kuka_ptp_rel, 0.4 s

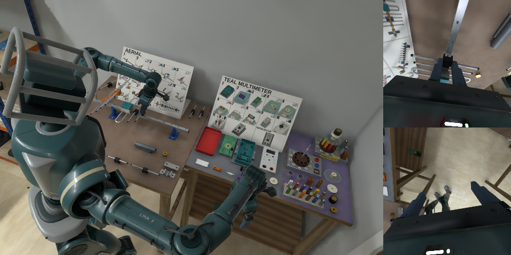R joints 119 68 -123 89 101 -85 40, 459 -440 182, 0 0 -100, -39 -92 0, 110. L joints 93 43 -101 94 90 -96 -5, 463 258 116, -15 21 -97, -82 -57 0, 23. Torso joints 433. Base. Camera -29 -664 1056, 48 52 -71, 80 -58 11

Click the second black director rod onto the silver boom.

L: PTP_REL {A1 -1.04, A2 -0.12, A3 -0.28, A4 -0.37, A5 -0.78, A6 0.95, A7 -0.10}
L: GRIP(11.7)
